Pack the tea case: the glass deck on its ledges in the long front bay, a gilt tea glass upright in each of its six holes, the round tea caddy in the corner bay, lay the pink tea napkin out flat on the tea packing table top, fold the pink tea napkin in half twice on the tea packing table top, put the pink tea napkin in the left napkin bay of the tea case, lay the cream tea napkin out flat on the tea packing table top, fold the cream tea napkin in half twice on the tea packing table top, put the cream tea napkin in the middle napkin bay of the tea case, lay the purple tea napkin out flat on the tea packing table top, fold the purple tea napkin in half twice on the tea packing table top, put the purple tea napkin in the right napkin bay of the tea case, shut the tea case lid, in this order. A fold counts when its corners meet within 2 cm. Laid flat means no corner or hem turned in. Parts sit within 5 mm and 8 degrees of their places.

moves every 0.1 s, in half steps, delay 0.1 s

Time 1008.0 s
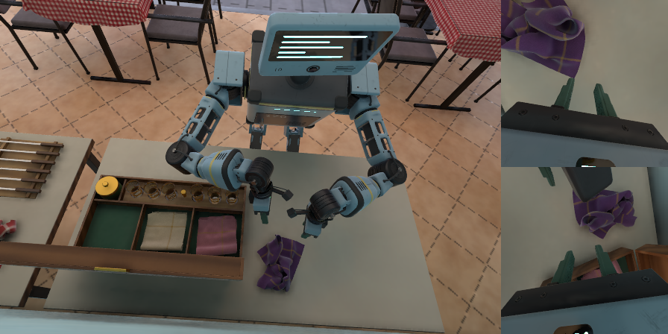C560 R528723329521593468478473406040e452704376 L566741319495600493529508595038e634701361

R464470503494512478500 L498518476502520496500
R464472503496512474497 L498520478504520496500
R464476501496512472507 L496522482502516498500
R466478499496512472500 L497524486502512498500
R466478499496512472500 L499528492
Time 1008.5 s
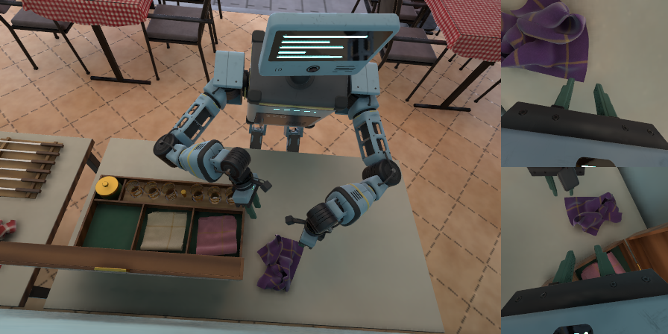C560 R518715329537584461462475411037e440707386 L566747313497600496545505589038e629702360

R466478499496512472497 L499530494
R468480499496510474507 L500532496
R476484498496508478500 L498526496
R482490500497506484500 L500520498
R488494499497504490500 L500512498
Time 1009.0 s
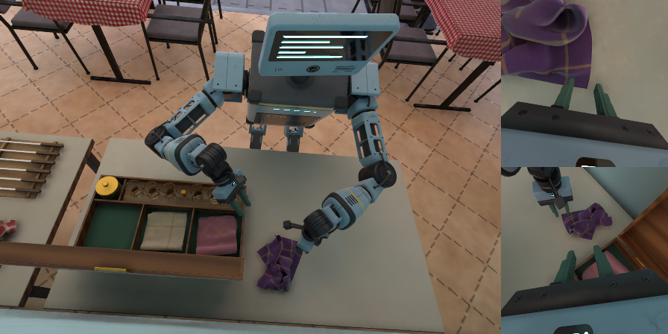C560 R510710329551573454448483416034e431710396 L565754312498600497547504588038e628705361

hold
hold
R500500500
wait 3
L500502500
L498508500
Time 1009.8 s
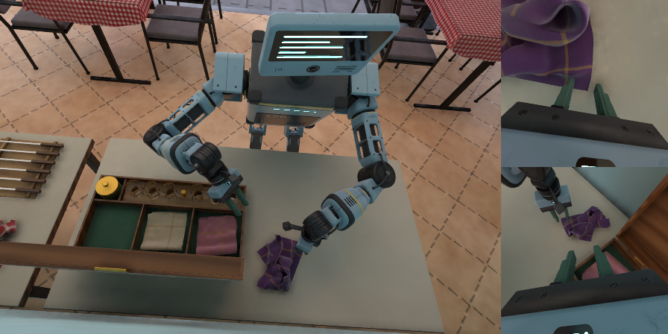C560 R509709329552571452447483417034e430710397 L565755312498600497547504588038e628705361

L498514498
L500518498
L500516498
L500514498
L500514498
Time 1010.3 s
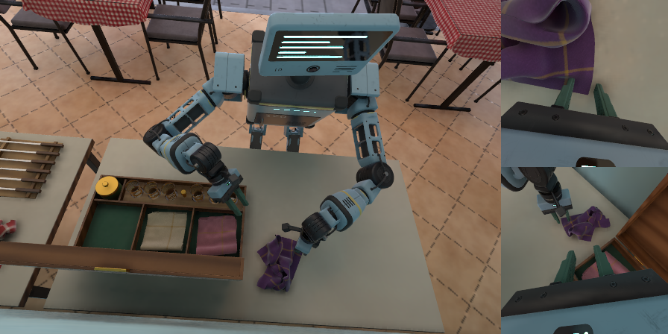C560 R509709329552571452447483417034e430710397 L565758312498600497547504588038e627707361

L500510498
L500508498
L500506498
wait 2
L500504498498500500495
hold
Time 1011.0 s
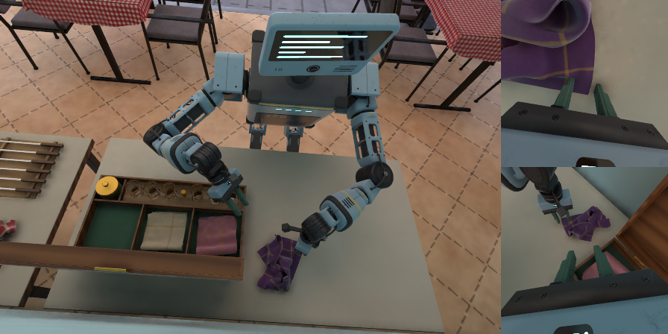C560 R509709329552571452447483417034e430710397 L565758312498600497547503588037e627706361

R500500500
hold
L500506496498500502494
hold
L500506496498500500497
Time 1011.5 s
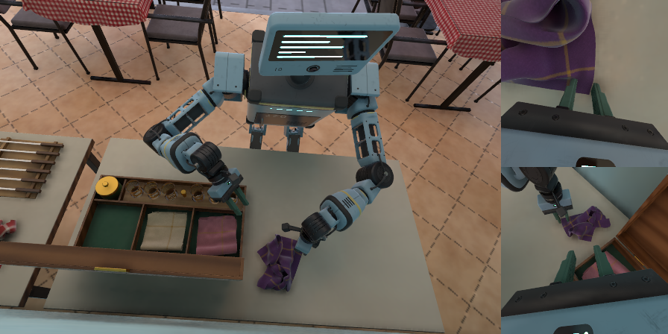C560 R509709329552571452447483417034e430710397 L565758312498600497547504588028e627707361

hold
L500504498498500500494
hold
L500504498
L500506498
L500506498500500500494
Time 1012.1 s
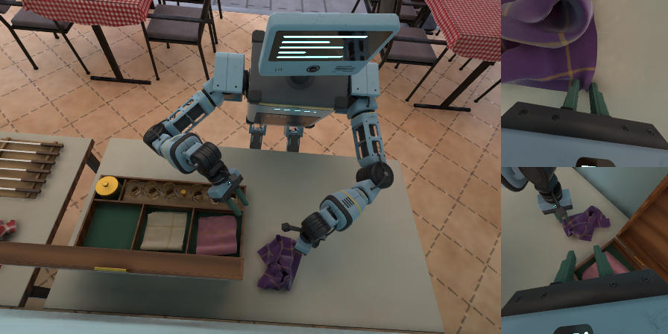C560 R509709329552571452447483417034e430710397 L565758312498600496547504588020e627707361

hold
hold
hold
L500506500500498500496
hold
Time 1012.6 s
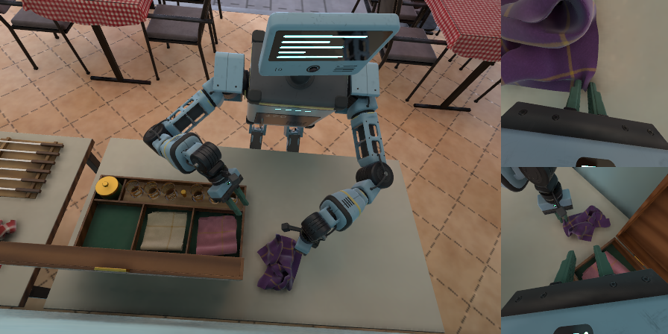C560 R509709329552571452447483417034e430710397 L565758311498600496547504588010e627707361

hold
hold
L502506500502500500497
hold
L502506502502500500504
hold
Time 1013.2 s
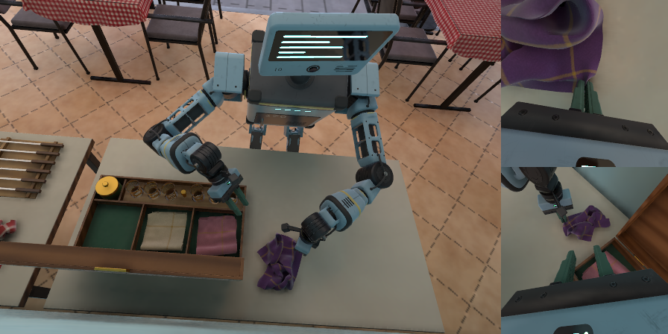C560 R509709329552571452447483417034e430710397 L565758311498600496547504588004e627707361

L502506500500500500495
hold
hold
hold
hold
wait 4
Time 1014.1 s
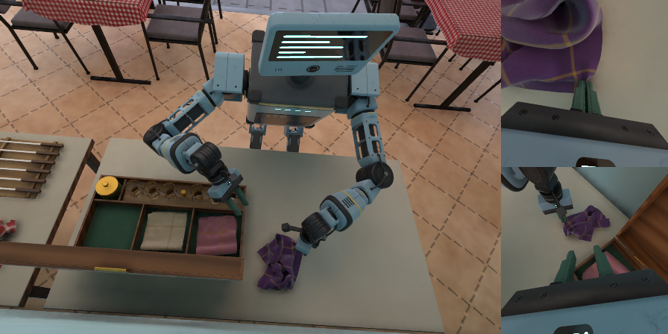C560 R509709329552571452447483417034e430710397 L565758311498600496547505588002e627707361

hold
R500500498500500498500 L502500500
L500490500500498500500
R500502500500502496500 L496474498500496500500
R500500500499502494500 L494460497500496500500
R500500500497502494500 L492450497500494500500
R500502500497502494500 L490446497500494500500
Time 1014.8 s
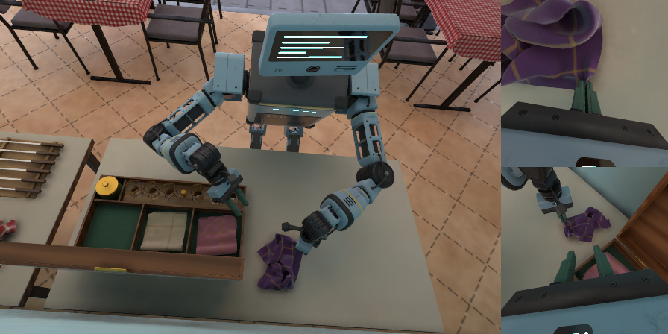C560 R509709329554569451446485418034e430712399 L564752311498600496545505589002e626703360

R500502500497502494500 L488442495500492502500
R498500498497502494500 L485442493500488504500
R498500498497502492500 L483444491499488506500
R498502500499502492500e491500513 L483444491499486506500
R500500500499502492500 L481446492501486506500
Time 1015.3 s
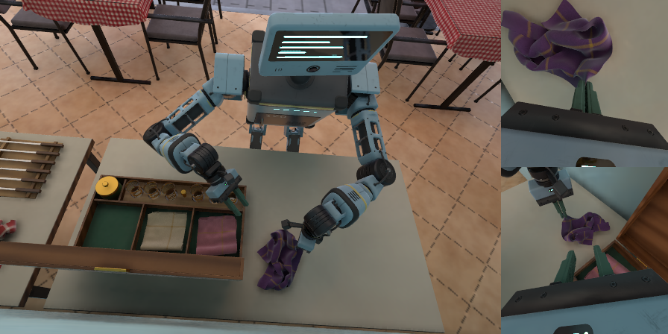C560 R508710328558564449443486419034e428713402 L560736309495600495536507593002e623696358

R500500500497502494500 L479446494499486506500
R500502498497502494500 L479444494498486504500
R500500498497502492500 L481442494498486504500
R498500500497502492500 L481444492499486506500e484464497
R498500502497502492500 L483446491499486506500e486464499
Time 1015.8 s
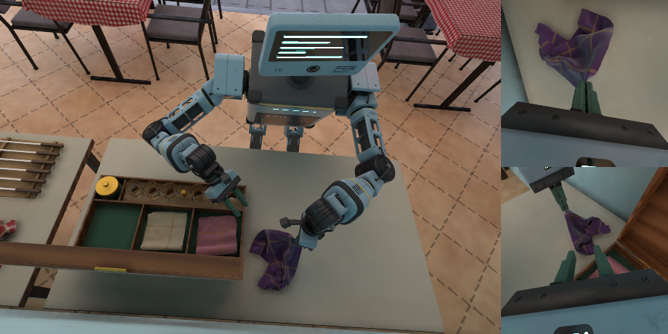C560 R508710328561559447441489420034e427714405 L555721307491599493522509597002e618687357

R500500500499502492500 L485446493499488506500
R500500500499502494500 L486444495501488506500
R498500498497502494500 L486442497501486506500
R498500498497502492500 L484440501501484508500
R498500500497502492500 L488440501503486508500
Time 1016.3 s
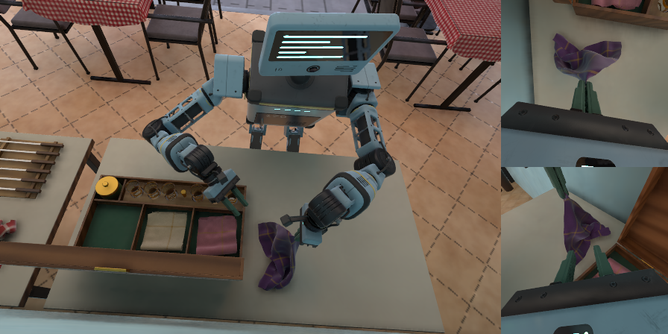C560 R508710328563554444439491422034e426716407 L551705305486599491509510599002e613679357

R500500500497502494500 L490440501503486508500
R500502500497502494500 L490440503503486508500
R500500500497502492500 L490440505503486506500
R500500500497502492500 L490440505503484506500
R500502500499502494500 L490442505503484508500
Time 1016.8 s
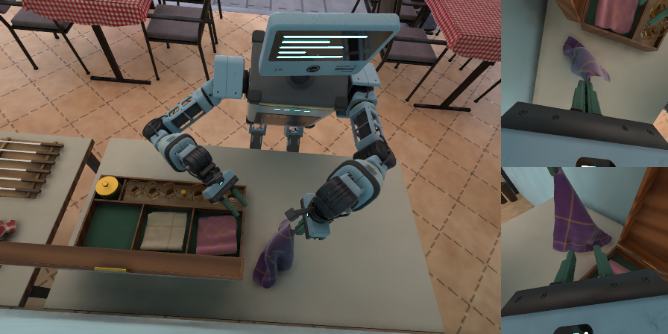C560 R508710328565549442437494423034e425717410 L548690306480598491496508600002e609671358

R500502498499502494500 L492442503503486508500
R500500498497502492500 L492442501503486508500
R498500498497502492500 L490442503503486508500
R498500500497502494500 L488444503501486506500
R500500500497502494500 L490442503501486506500
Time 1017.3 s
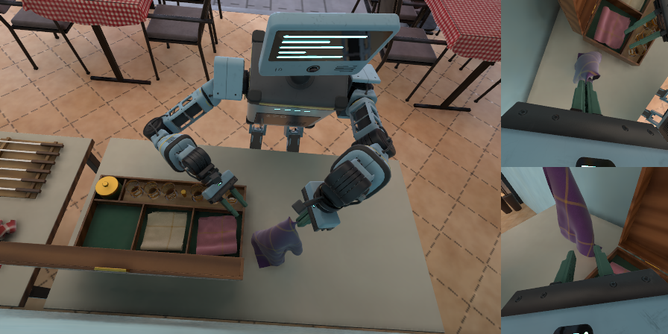C560 R508710328568543440435497424034e425719413 L545672307474596491481504598002e603658362

R500500500497502492500 L490442505503486508500
R498500498499502492500 L492446505503486508500
R498500498499502494500 L494454503503488506500
L496468502500492504500
R500502500 L496482502500494502500
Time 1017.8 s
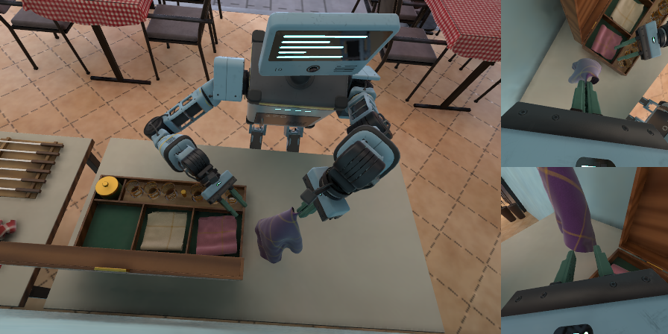C560 R508710328569538438433500425034e425721415 L543659308470595490470501595002e597649367

L498492500
hold
hold
hold
hold
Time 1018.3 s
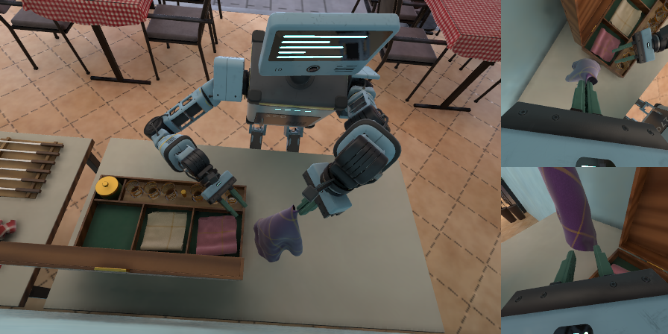C560 R508710328569538438433500425034e425721415 L543656308469594489467500594002e595647369

hold
hold
hold
hold
hold
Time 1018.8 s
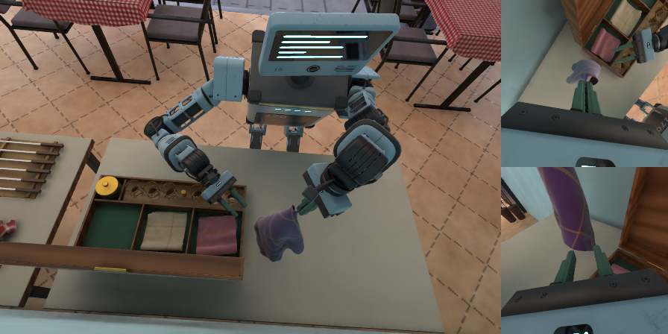C560 R508710328569538438433500425034e425721415 L543656308469594489467500594002e595647369

hold
hold
hold
hold
hold
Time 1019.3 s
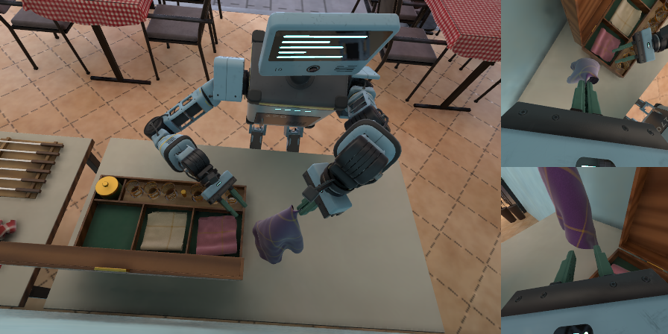C560 R508710328569538438433500425034e425721415 L543656308469594489467500594002e595647369

hold
hold
hold
hold
hold
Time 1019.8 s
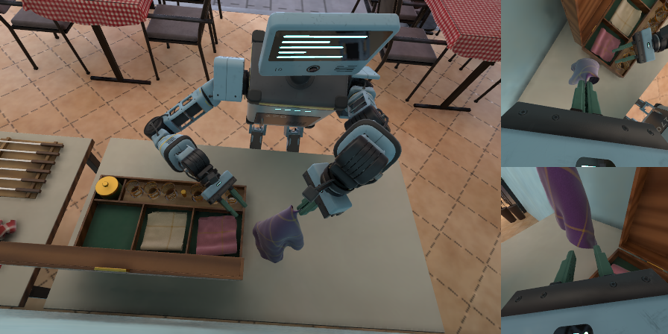C560 R508710328569538438433500425034e425721415 L543656308469594489467500594002e595647369

hold
hold
hold
hold
hold
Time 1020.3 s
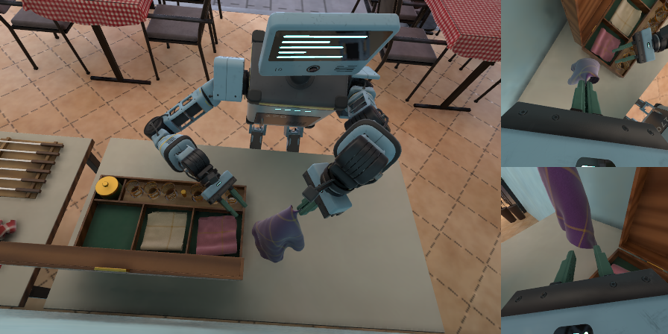C560 R508710328569538438433500425034e425721415 L543656308469594489467500594002e595647369

hold
hold
hold
hold
hold
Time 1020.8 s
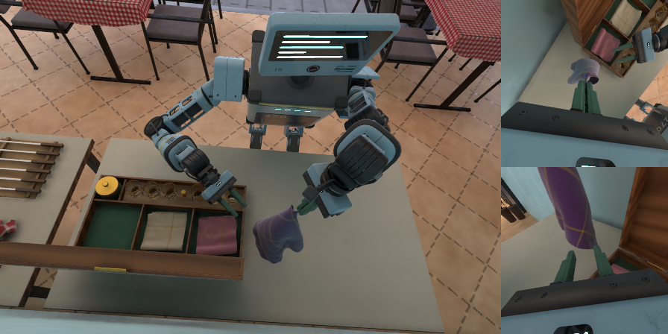C560 R508710328569538438433500425034e425721415 L543656308469594489467500594002e595647369

hold
hold
hold
hold
hold
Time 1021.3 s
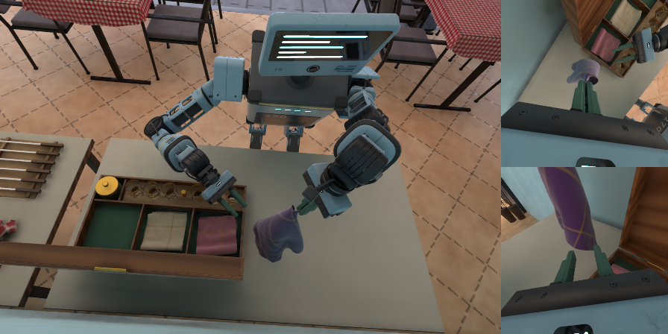C560 R508710328569538438433500425034e425721415 L543656308469594489467500594002e595647369

hold
hold
hold
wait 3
Le504492504
hold
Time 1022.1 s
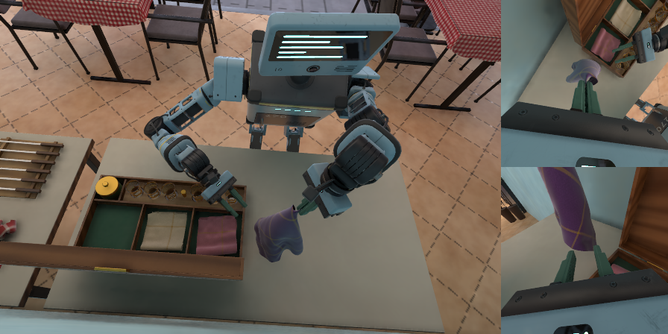C560 R508710327569538438433500425034e425721415 L543657308469595489467500594002e595646369

Le506488503
hold
Le506490503
R500502500500500498500
Le504488506
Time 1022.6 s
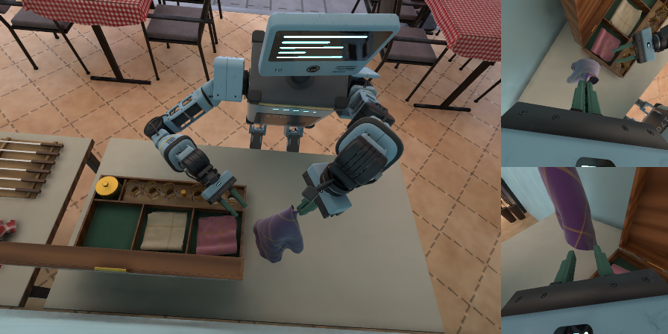C560 R508710328569538438433500425034e425721415 L543656308469594489467500594002e596644370

hold
hold
hold
hold
B498502500
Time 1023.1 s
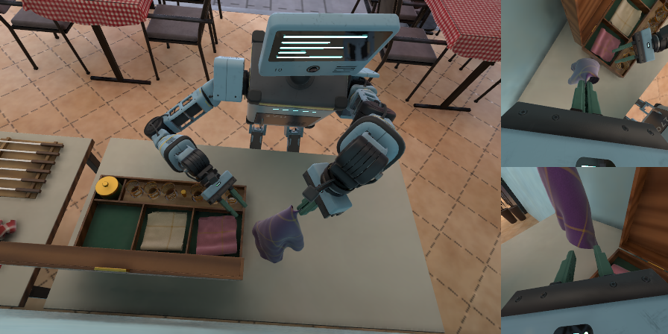C560 R508710328569537438433500425034e425721415 L543656308469594489467500594002e597643371

B496507500
R502498502 B493511500
B489516500
B486520499
L502498502 B484523499
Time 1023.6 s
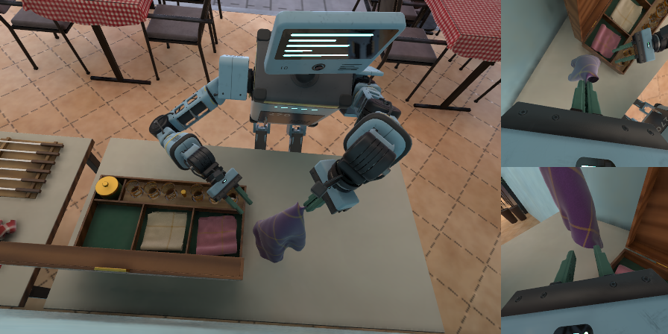C560 R513710331569538438433501425034e429721418 L549657311469595489467500594002e601643374

B482527499
B480530499
B479532499
B477534500
B476536500
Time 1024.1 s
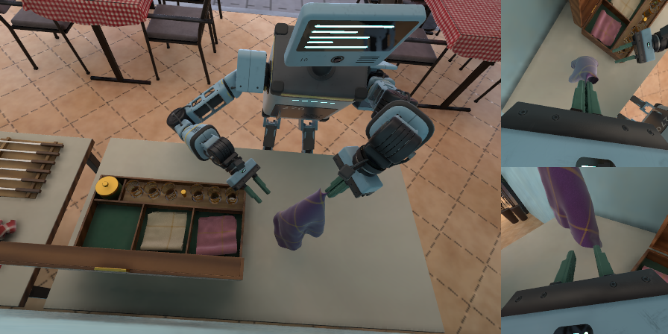C560 R532710342569537438433500426034e449721430 L567656323469594489468500595002e621643385

B475537499
B475537499
B475536499
B476536499
B477535499
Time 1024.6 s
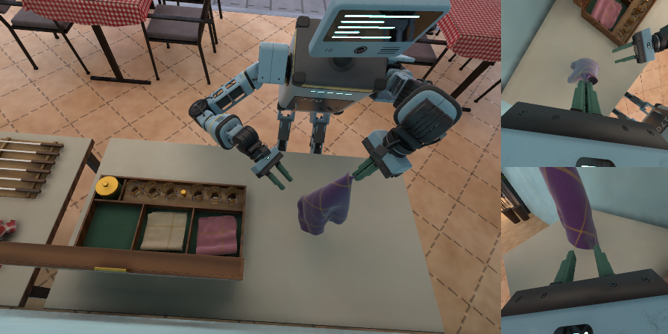C560 R550710354569537438433500426034e465721441 L585656334469594489468500595002e637643396

B478532499
B480529499
B482527499
B484524500
B486520500
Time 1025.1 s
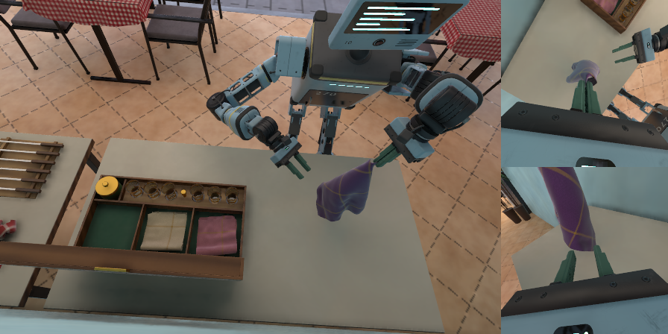C560 R568710365569537438433500426034e486721453 L603656346469594489468500595002e657643408

B490515500
B493511499
B495507499
hold
hold
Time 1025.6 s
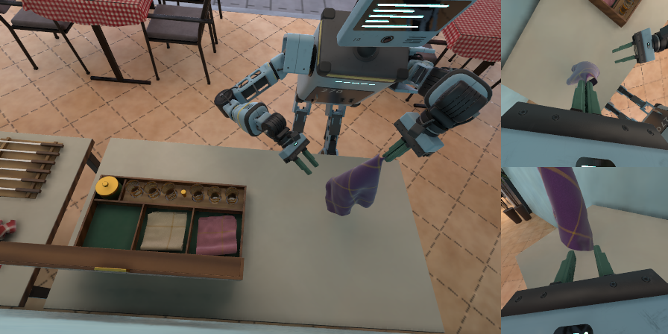C560 R574710369568538437432500426034e491721457 L609656349469594489468500595002e663643411

hold
hold
hold
hold
hold
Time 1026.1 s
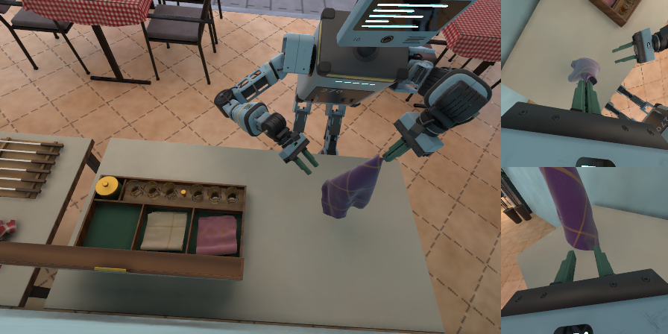C560 R573710369568538438432500426034e491721457 L609656349469594489468500595002e663643411

hold
hold
hold
hold
hold
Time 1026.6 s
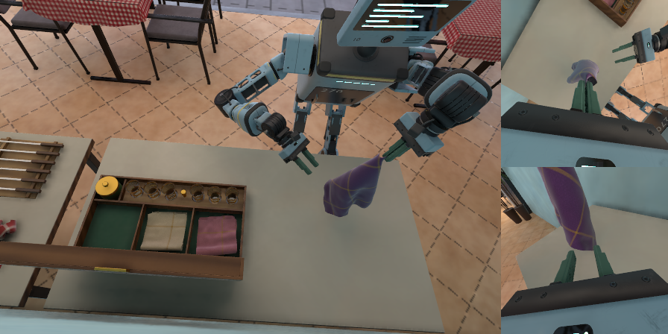C560 R573710369568537438432500426034e491721457 L609656349469594489468500595002e663643411

hold
hold
hold
hold
hold
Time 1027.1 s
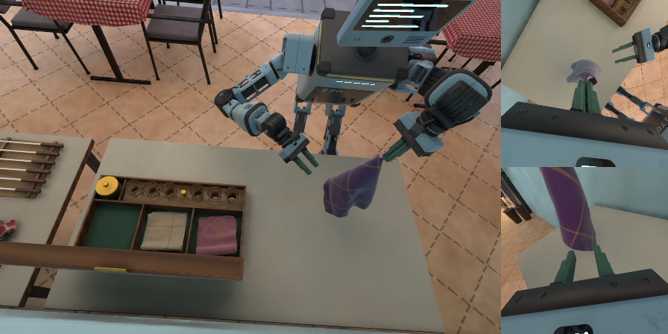C560 R573710369568537438432500426034e491721457 L609656349469594489468500595002e663643411

hold
hold
hold
hold
hold
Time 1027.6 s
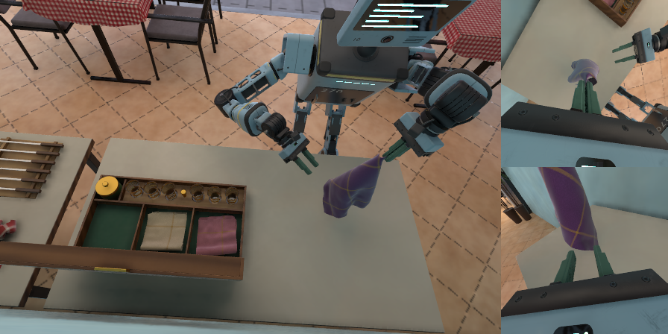C560 R573710369568537438432500426034e491721457 L608656349469594489468500595002e663643411

hold
hold
hold
hold
hold
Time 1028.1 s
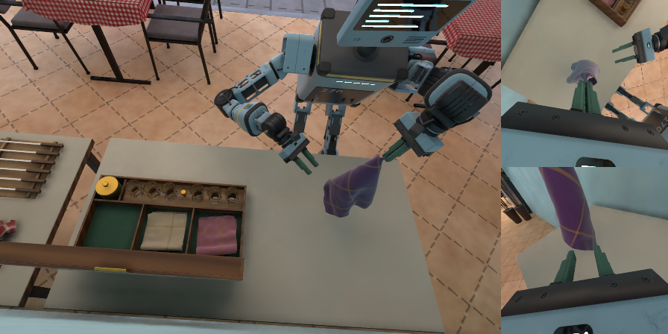C560 R573710369568537438432500426034e491721457 L608656349469594489468500595002e663643411

hold
hold
hold
hold
hold
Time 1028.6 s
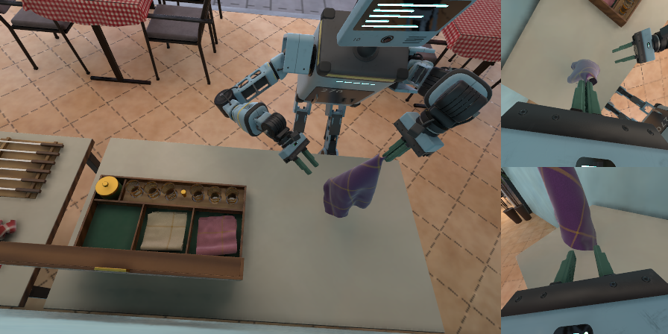C560 R573710369568537438432500426034e491721457 L608656349469594489468500595002e663643411

hold
hold
hold
hold
hold
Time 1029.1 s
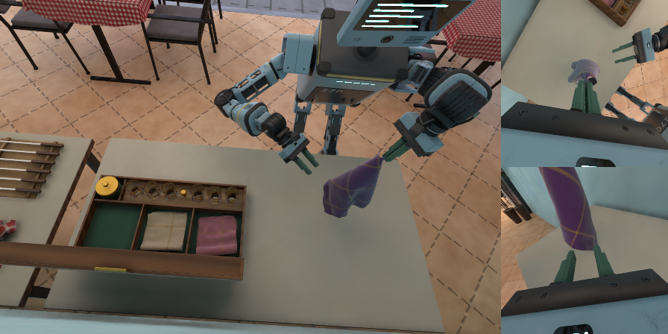C560 R573710369568537438432500426034e491721457 L608656349469594489468500595002e663643411

hold
hold
L500500500500496500500
L500500500502494500500
L502500500504488502500
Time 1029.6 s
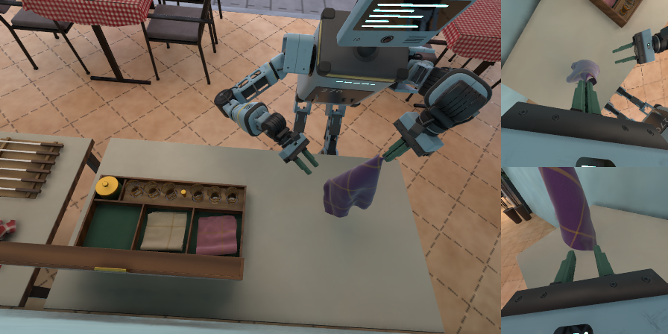C560 R574710369568538438432500426034e491721457 L609656349469595489466500594002e663643411

L500500500506482503500
L500500500508476503500
L498500500508474503500
L500500500508474503500
L502500500508474503500
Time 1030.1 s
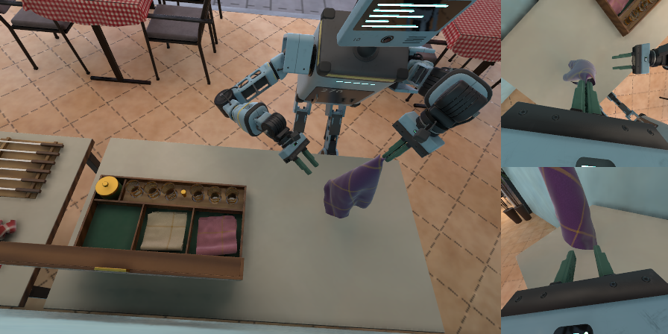C560 R573710369568537438432500426034e491721457 L609656349469594489449493586002e663643411

L500500500508472503500
L500500502508472503500
L500500502510474503500
L500498500510474503500
L498498500508472503500
